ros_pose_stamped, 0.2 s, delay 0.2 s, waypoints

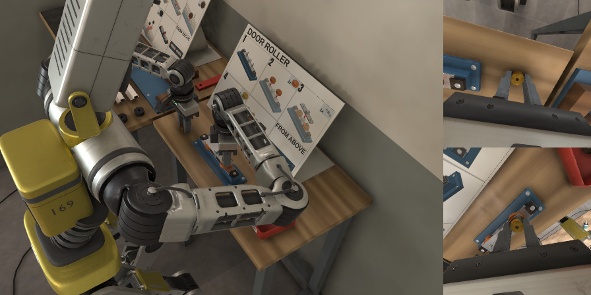R 375 -16 62, 0 0 -100, -54 -84 0, 25. L 365 201 14, 0 0 -100, 2 100 0, 24. Base. Camera -83 -646 970, 38 55 -74, 83 -56 1
right_pose: {position: {x: 0.3749, y: -0.0156, z: 0.0620}, orientation: {x: -0.960, y: 0.280, z: -0.001, w: 0.000}}
right_gripper: {position: 0.0246}
left_pose: {position: {x: 0.3646, y: 0.2011, z: 0.0141}, orientation: {x: -0.010, y: -1.000, z: -0.001, w: 0.002}}
left_gripper: {position: 0.0243}
base: {forward: 0.0000, left: 0.0000, turn_left: 0.000}

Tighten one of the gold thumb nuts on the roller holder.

right_pose: {position: {x: 0.3759, y: -0.0160, z: 0.0626}, orientation: {x: -0.839, y: 0.545, z: -0.001, w: 0.000}}
right_gripper: {position: 0.0218}
left_pose: {position: {x: 0.3646, y: 0.2011, z: 0.0141}, orientation: {x: -0.018, y: -1.000, z: 0.000, w: 0.000}}
left_gripper: {position: 0.0192}
base: {forward: 0.0000, left: 0.0000, turn_left: 0.001}
